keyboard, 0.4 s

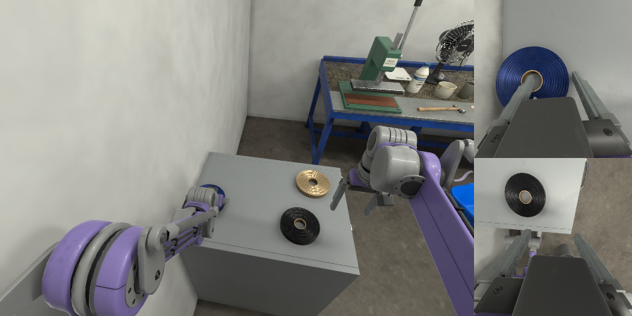R 318 554 360, 0 100 0, 98 0 -18, 80. L -77 743 527, 11 81 58, 98 0 -18, 70. Camera 774, 0 70 71, 100 0 0

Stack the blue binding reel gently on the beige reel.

L> f10
